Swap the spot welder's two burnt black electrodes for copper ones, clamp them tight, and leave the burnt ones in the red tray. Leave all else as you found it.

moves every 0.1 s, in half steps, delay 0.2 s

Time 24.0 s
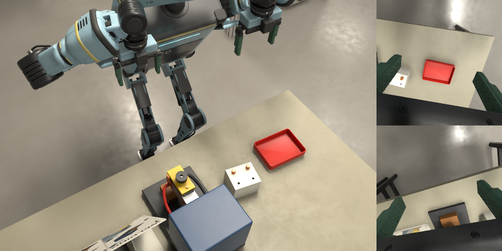C552 R463705456500600499589500545110e396687445 L550690474500600500589500545110e590671529

hold
R500496500 L500496500
R499484502e499484502 L499482502e497484503
R499468502e498468506 L499466504e496466505
R499456502498500499500e498456508 L498456501498500499500e494456507
R499448502e502454507 L498448499e491454504
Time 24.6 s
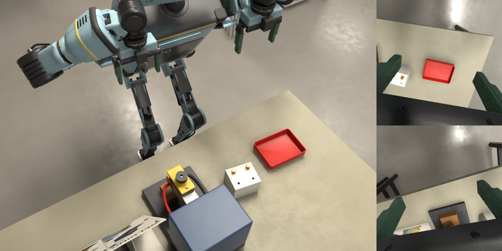C552 R463701456500600499589500545110e396683446 L550686474500600500589500545110e589668530

R500448500e502454507 L500448500e491454504
R500452500e500454506 L500452500e492454506
R500458500e498458506 L500458500e494458505
R500458500e498458506 L500458500e494458505
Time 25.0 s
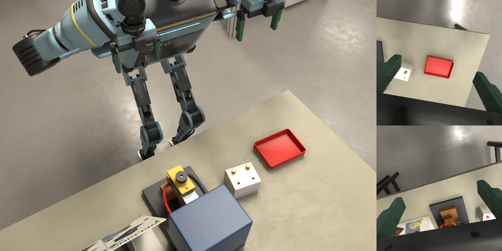C552 R463691456500600499589500545110e397675447 L550676474500600499589500545110e588660531

R500458500e498458506 L500458500e494458505
R500460500e498458506 L500460500e494458505
R501460498e498458506 L500460500e494460505
R501462498e498460506 L501464498e495462503
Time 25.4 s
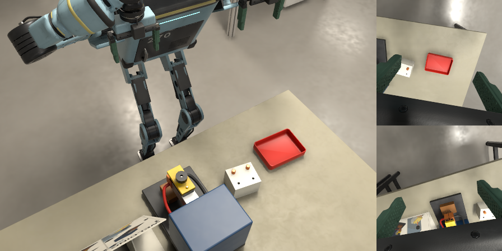C552 R463681456500600499589500545110e396664449 L550665474500600499589500545110e586648532

R501474498e494466505 L501476496e499466504
R501490498502500501500e495480503 L503490497502500501500e501480502
R501500498 L502502499
R501502498
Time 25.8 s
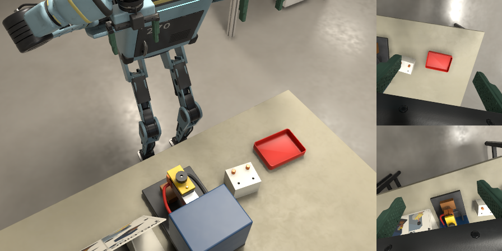C552 R463675456500600499589500545110e396657450 L550659474500600499589500545110e585642532

hold
hold
hold
B503500498
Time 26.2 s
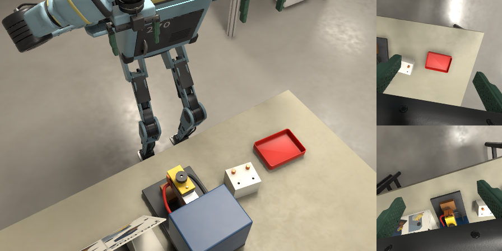C552 R463675456500600500589500545110e396657450 L550660474500600500589500546110e586641532

B512499493
B525497487
B537496481
B546495476
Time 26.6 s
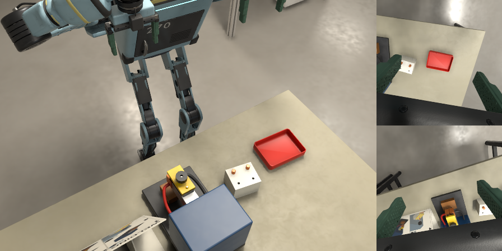C552 R463675454500600499590500544110e395657449 L550660471500600500590500544110e586641529

B554493471
B559492468
B562492467
B563492466
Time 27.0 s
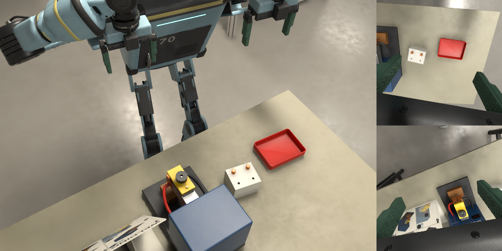C552 R461675431500600499594500535110e393657432 L550660439500600500593500536110e591641494

B560492467
B556493469
B549494473
B541495478
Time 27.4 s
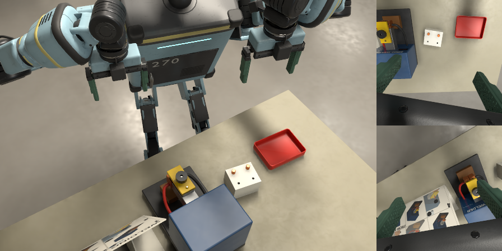C552 R457675409500600500596500527110e390657418 L546660410500600500596500527110e592641465

B531497484
B519498489
B507499496
hold
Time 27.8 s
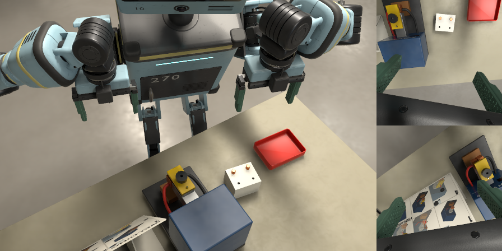C552 R453675394500600500598500521110e386657407 L542660389500600501598500521110e591641439

hold
hold
hold
hold
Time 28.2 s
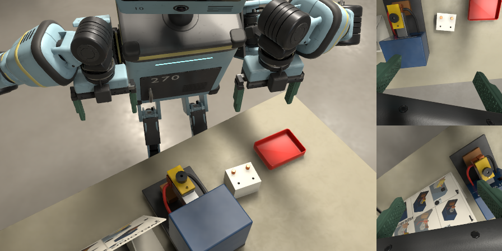C552 R452675395500600499598500521110e386657406 L541660390500600500598500521110e590641437

hold
hold
hold
hold
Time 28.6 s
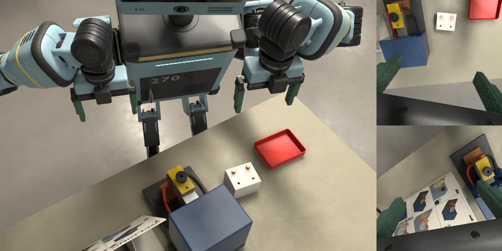C552 R452675394500600500598500521110e386657406 L541660389500600500598500521110e590641437

E502502
E516519
E541548
E567578
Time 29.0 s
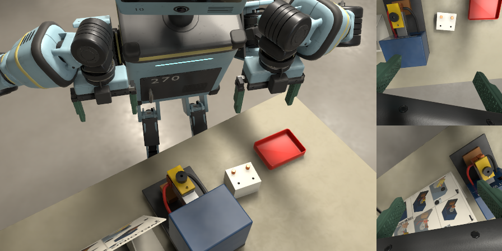C552 R452675394500600500598500521110e386657406 L541660389500600500598500521110e590641437

E580594
E575588
E552561
hold
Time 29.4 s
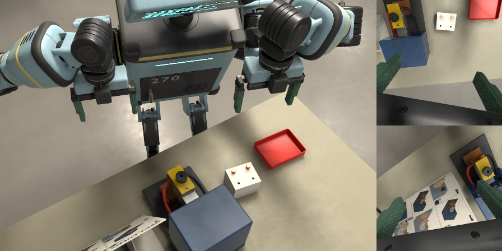C552 R452675394500600500598500521110e386657406 L541660389500600500598500521110e590641437

hold
hold
hold
hold
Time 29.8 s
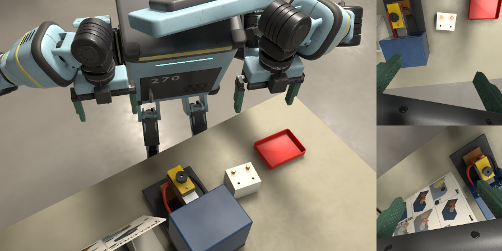C552 R452675394500600500598500521110e386657406 L541660389500600500598500521110e590641437

hold
R515516496500526500495e500484509
R529532494500552500489e506478507
R534536494500560500500e512488497
R535538492500562500495e517494492
R535540492500562500500e519496491
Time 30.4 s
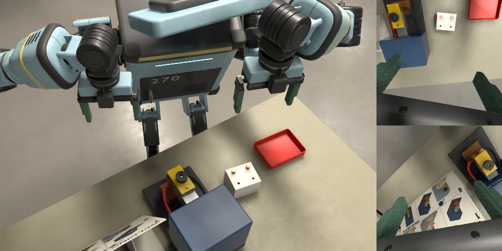C552 R457679393500600499600500495099e387653406 L541660389500600500598500521110e591641437

R537538491498564499494e520494490
R536538493498564499500e522492490
R536538495501562498495e522494490
R536540493501562498500e525496490
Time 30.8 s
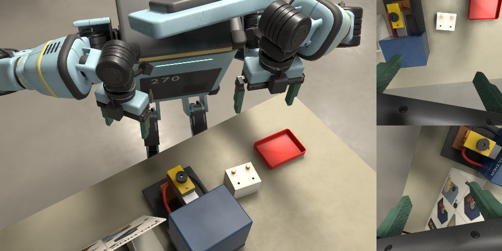C552 R465688391499600499586500449088e392652404 L541660389500600500598500521110e590641437

R536536490500562500495e525494490
R535538492500564500500e527494489
R536536493498564499494e527494489
R536538493498562499500e529494489
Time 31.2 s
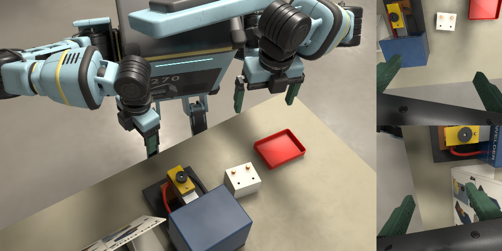C552 R471696390499600500558501419078e396651402 L541660389500600500598500521110e590641436

R534540494500562500495e531496490
R534538494501564498500e531496490
R535536492501564498494e533496491
R535536492500562500500
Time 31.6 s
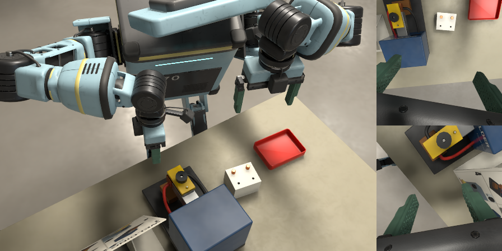C552 R479704388499600500514500401067e403650400 L541660389500600500598500521110e591641436

R535538492500562500495
R536536490498562499500
R535538492498562499497
R529532494500554500500
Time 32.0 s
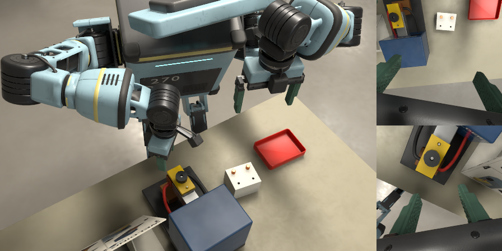C552 R487712386500600501466501406056e411649397 L541660389500600500598500521110e590641436

R524526496500542500497e529494498
R520520496500534500500
R515516496500528500500
R510510498498518499500
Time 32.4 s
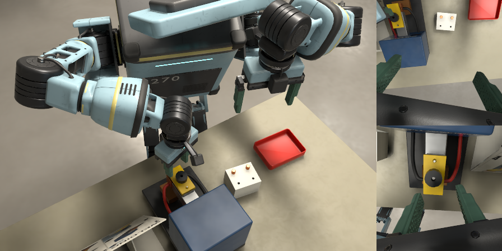C552 R494720385500600501429500429050e420649396 L541660389500600500598500521110e590641436

hold
R500500500500500500500
hold
R499504502500500500497
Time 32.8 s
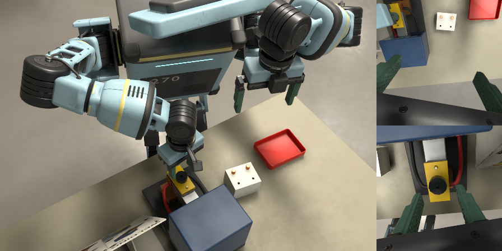C552 R496722384500600500422500438050e422649396 L541660389500600500598500521110e590641436

R501522503
R501542503
R501544503
R501534503500498500497
R501526503
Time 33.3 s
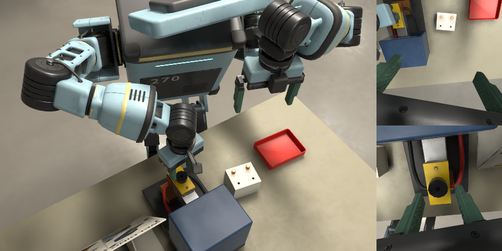C552 R496727385500600500422500438047e422651394 L541660389500600500598500521110e590641436

R499520502
R500512500
hold
hold
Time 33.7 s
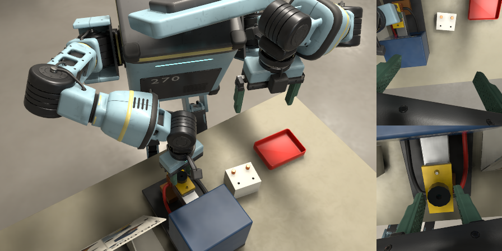C552 R496733385500600500422500437044e423654393 L541660389500600500598500521110e590641436

hold
R500500500500500500460
R500500500500500500460
R500500500500500500462
hold
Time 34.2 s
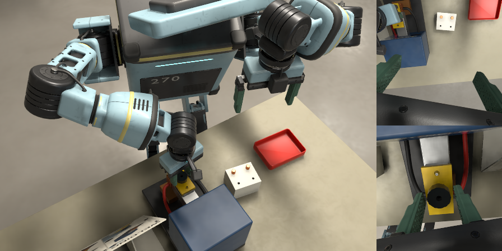C552 R496734385500600500422500437034e423654393 L541660389500600500598500521110e590641436

R498500499500476500500
R498500499500432500500e494512495
R498498499500402500500e493516492
R498498499500394500500e493520492
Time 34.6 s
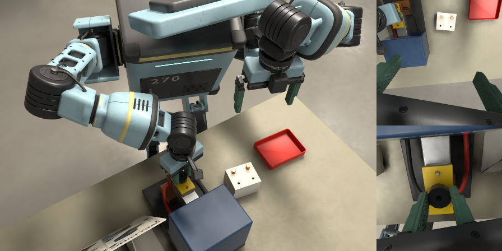C552 R496734385500600500427500432033e423655393 L541660389500600500598500521110e590641436

R498498499500392500500e493522492
R498498499500392500500e493522492
R498498499500392500500e494522493
R498498499500392500500e496520494
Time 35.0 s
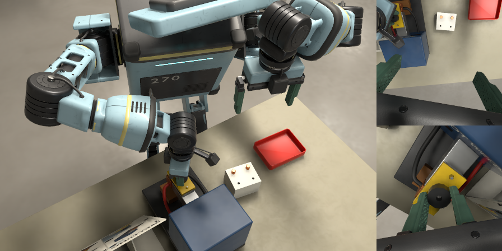C552 R496734385500600500507500400033e421660390 L541660389500600500598500521110e591641437

R498498499500392500500e494518495
R498496499500392500500e495516496
R498496499500390500500e495518496
R498496499500392500500e495516496
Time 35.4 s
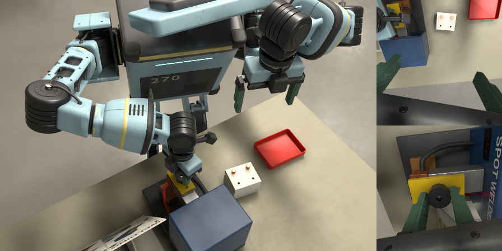C552 R496734385500600500578500437033e420664389 L541660389500600500598500521110e591641436

R498496499500392500500e497512496
R498496499500392500500
R498496499500392500500
R498496499500392500500
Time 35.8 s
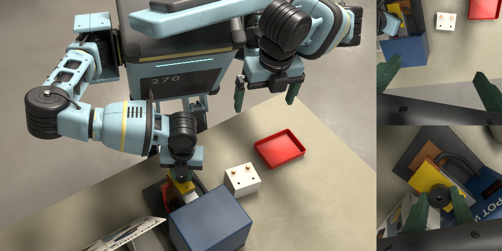C552 R496734385500600500600500504033e420667388 L541660389500600500598500521110e590641437

R498496499500392500500e496508498
R498494499500392500500e498504499
R498494499500416500500
R498494499500462500500
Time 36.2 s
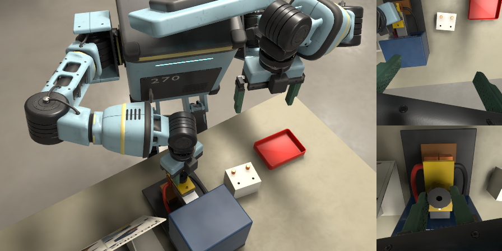C552 R496734385500600500565500576033e419671388 L541660389500600500598500521110e591641437

R498494499500490500500
hold
hold
R500500500500500500500
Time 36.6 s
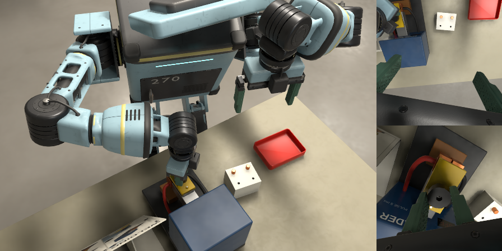C552 R496734385500600500532500595033e419672387 L541660389500600500598500521110e590641436

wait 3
R500500500500500500514
R500500500500500500510
hold
hold
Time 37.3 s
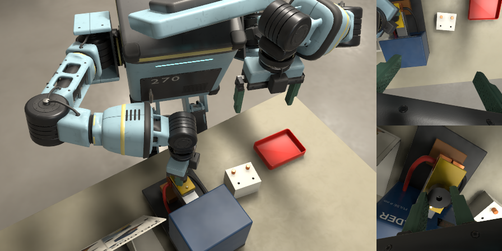C552 R496734385500600500531500595038e419672387 L541660389500600500598500521110e590641436

R500500500500518500500
R498498499500560500500
R498496499500594500500
R500498500500604500500e498482504
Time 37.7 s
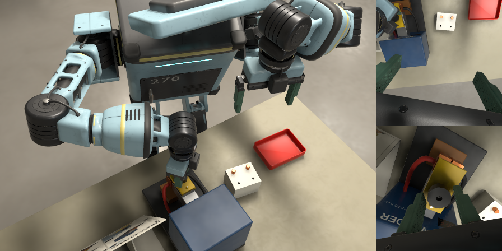C552 R496734385500600500536500593043e419672387 L541660389500600500598500521110e590641436

R500500500500604500500e503478504
R500502500500604500500e503484504
R500502500500606500500e503488504
R500502500500606500500e503486504
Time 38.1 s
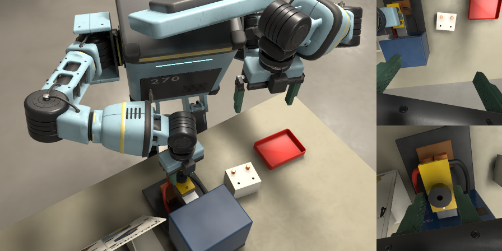C552 R496733385500600500590500544043e420669388 L541660389500600500598500521110e590641436

R500500500500606500500e502482505
R500498500500608500500e504480506
R499500502500606500500e502484505
R502496501498604499500e504480506
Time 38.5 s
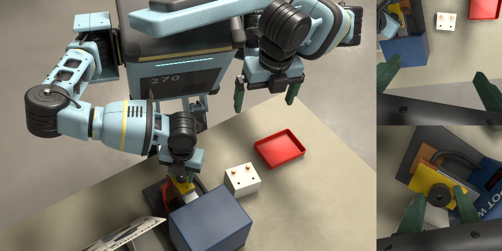C552 R496734385499600500589501455043e420665389 L541660389500600500598500521110e590642436

R500502500500606500500e506482505
R500502500500606500500e504482506
R500500500500606500500e504480506
R500500500500606500500e506480507
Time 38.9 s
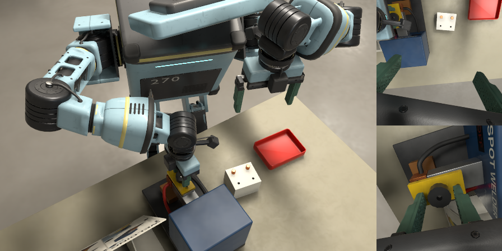C552 R496734385499600500530500404043e421660390 L541660389500600500598500521110e590641436

R500498500500606500500e507476510
R499502502500604500500e507480510
R503496499498604499500e507474510
R502500501500606500500e508476511
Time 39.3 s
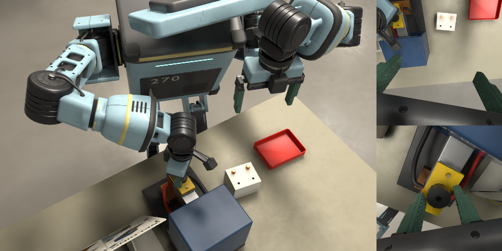C552 R496734385499600501452500412043e423655392 L541660389500600500598500521110e590642436

R500500500500606500500e510474511
R497504501500608500500e510476511
R501496498498606499500e512468517
R499502502502606501500e515474516
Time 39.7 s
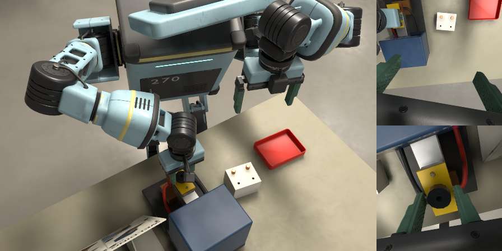C552 R496734385500600501406500465043e424652394 L541660389500600501598500521110e590642436

R500498500500606500500e517472517
R501498498500606500500e517468519
R500500500500606500500
R500500500500604500500
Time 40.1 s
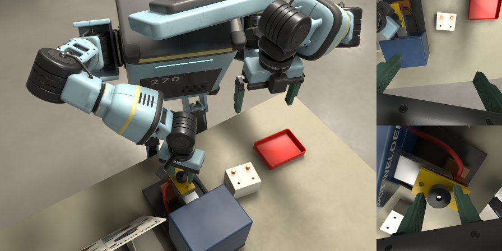C552 R496733385501600500415501553043e429643399 L541660389500600500598500521110e590641436

R500498500500588500500
R500500500500548500500
hold
hold
